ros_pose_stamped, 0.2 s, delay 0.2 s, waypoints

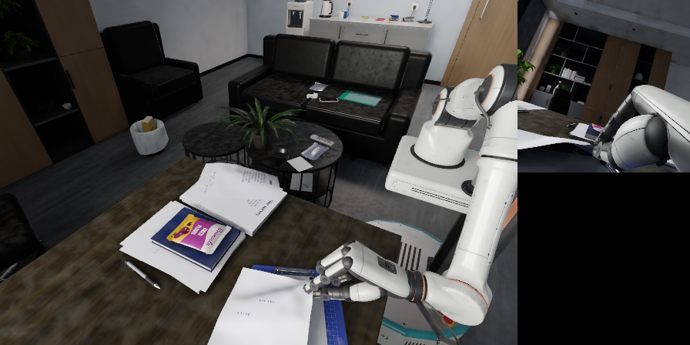R 248 668 832, 70 37 -61, 67 -7 74, 0, tips 21 59 177, 24 74 179, 9 64 89, -14 61 79, -31 59 72. Camera 173 1021 1416, 42 -68 -60, -86 -51 -1
pose: {position: {x: 0.2478, y: 0.6679, z: 0.8323}, orientation: {x: 0.603, y: 0.664, z: 0.415, w: 0.153}}
gripper: {position: 0.0000}
thumb: {thumb_x: 0.0205, thumb_y: 0.0586, thumb_z: 0.1774}
index: {index_x: 0.0236, index_y: 0.0735, index_z: 0.1785}
middle: {middle_x: 0.0091, middle_y: 0.0641, middle_z: 0.0889}
ring: {ring_x: -0.0141, ring_y: 0.0612, ring_z: 0.0793}
little: {little_x: -0.0311, little_y: 0.0593, little_z: 0.0721}

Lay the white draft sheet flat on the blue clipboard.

pose: {position: {x: 0.2204, y: 0.6456, z: 0.8073}, orientation: {x: 0.607, y: 0.680, z: 0.387, w: 0.137}}
thumb: {thumb_x: 0.0258, thumb_y: 0.0988, thumb_z: 0.1598}
index: {index_x: 0.0315, index_y: 0.0347, index_z: 0.1600}
ring: {ring_x: -0.0143, ring_y: 0.0616, ring_z: 0.0790}
little: {little_x: -0.0303, little_y: 0.0587, little_z: 0.0731}
